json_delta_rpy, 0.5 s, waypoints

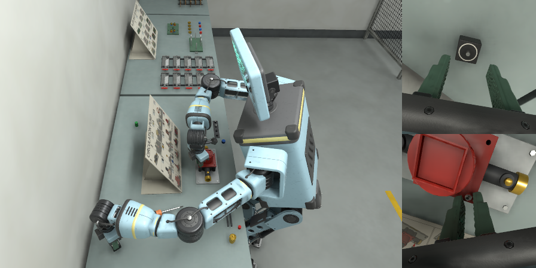R 342 82 72, -7 -16 -98, -79 61 -4, 13. L 550 573 64, -1 0 -100, -82 57 1, 50. Base. Camera 88 1047 1260, 18 -69 -70, -95 -30 4

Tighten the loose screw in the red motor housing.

{"right": {"position": {"x": -1.2, "y": -2.6, "z": -0.2}, "rotation": {"roll": 4.6, "pitch": 4.8, "yaw": 38.6}}, "left": {"position": {"x": 0.2, "y": 0.0, "z": 0.1}}, "base": {"forward": -0.1, "left": 0.0, "turn_left": 0.0}}
